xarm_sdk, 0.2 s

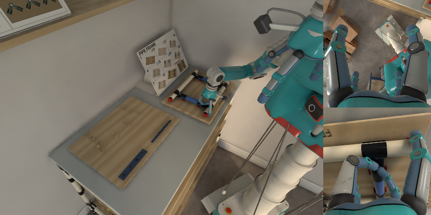R 169 -478 848, 4 -6 -100, 93 -35 6, 3, tips 0 -7 110, 77 0 121, 0 9 112, -80 0 120. L 417 -17 1390, 0 0 -100, 0 -100 0, 126, tips 0 73 123, 73 0 123, 0 -73 123, -73 0 123. Base. Camera 770 129 1616, -33 -64 -70, -89 45 0
right.set_servo_cartesian([168.7, -477.8, 848.4, 176.6, 2.4, 69.1])
right.set_gripper_position(19)
right.move_thumb(0.0, -7.0, 110.1)
right.move_index(77.1, 0.0, 120.9)
right.move_middle(0.0, 9.3, 111.7)
right.move_ring(-80.4, 0.0, 120.4)
left.set_servo_cartesian([417.5, -17.1, 1390.4, -179.9, 0.2, 0.0])
left.set_gripper_position(850)
left.move_thumb(0.0, 72.7, 123.1)
left.move_index(72.8, 0.0, 123.1)
left.move_middle(0.0, -72.8, 123.1)
left.move_ring(-72.8, 0.0, 123.1)
base.move(0.0, 0.0, 0.0)

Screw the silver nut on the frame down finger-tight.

right.set_servo_cartesian([167.2, -479.2, 846.8, 177.1, 2.3, 68.3])
right.set_gripper_position(0)
right.move_thumb(0.0, 6.3, 98.0)
right.move_index(75.1, 0.0, 121.6)
right.move_middle(0.0, -15.2, 87.0)
right.move_ring(-84.1, 0.0, 117.4)
left.set_servo_cartesian([417.2, -17.6, 1390.4, -179.9, 0.3, 0.0])
